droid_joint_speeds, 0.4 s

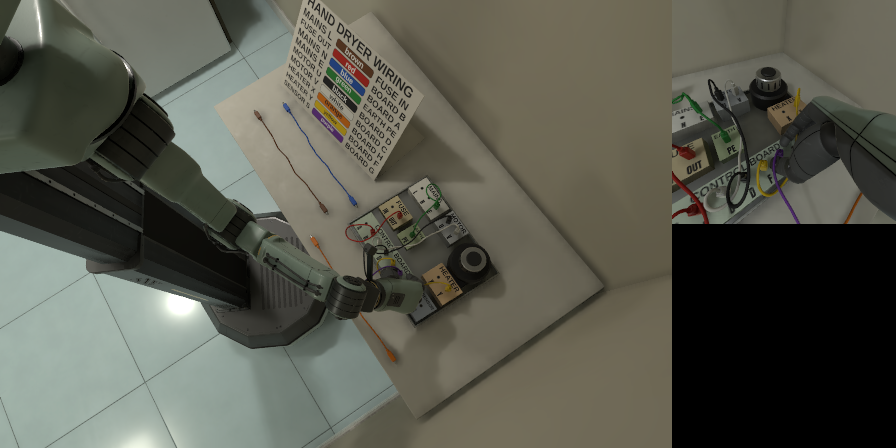R joints 39 1 110 27 -86 3, 508 -169 930, 7 47 -88, 88 -44 -17, 11, tips 22 35 148, 21 78 150, 8 53 88, -13 48 80. Torso joints 750. Base. Camera 416 -348 2045, -5 28 -96, 99 -9 -8

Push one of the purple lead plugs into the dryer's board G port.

[0.04, 0.08, 0.21, 0.01, -0.27, 0.09, 0.91, -0.003, 0.002, 0.002, 0.001, -0.003, 0.000, 0.001, 0.000, 0.002, 0.000, 0.000, 0.000, 0.000, 0.000, 0.000, 0.000]
